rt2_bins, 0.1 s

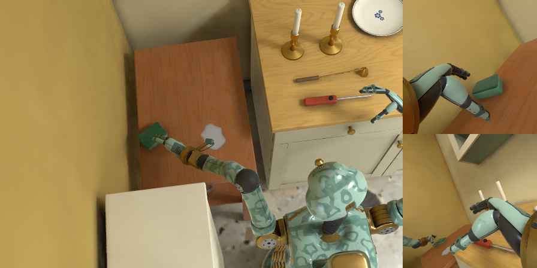R 402 -181 1013, -14 97 -17, 91 20 37, 81, tips 13 -10 103, 18 89 104, 3 90 105. L 441 484 825, 44 35 -83, -38 -76 -53, 81, tips 13 11 103, 18 -88 105, 4 -90 106. Camera -262 292 2499, 40 4 -92, -10 -99 -8

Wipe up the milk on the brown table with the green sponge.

0 128 128 128 128 128 128 0 128 128 128 128 128 128 128 128 128 133 130 129 129 142 122 0 128 128 128 128 128 128 128 128 128
